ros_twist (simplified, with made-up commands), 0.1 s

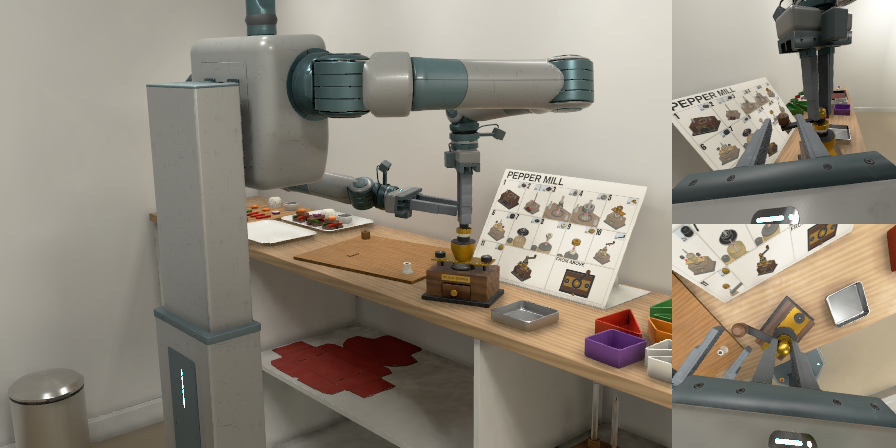R 516 -126 198, 0 0 -100, -58 -82 0, 24. L 566 -50 203, 41 -91 -9, -91 -41 0, 46. Base. Camera -842 -1400 607, 59 78 -22, 79 -61 -3

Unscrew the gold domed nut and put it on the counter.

right_twist: {linear: {x: 0.000, y: 0.000, z: 0.000}, angular: {x: 0.00, y: 0.00, z: 0.00}}
right_gripper: {position: 0.010}
left_twist: {linear: {x: 0.031, y: -0.044, z: -0.002}, angular: {x: 0.00, y: 0.00, z: 0.00}}
left_gripper: {position: 0.042}
cmd_vel: {linear: {x: 0.000, y: 0.000}, angular: {z: 0.00}}
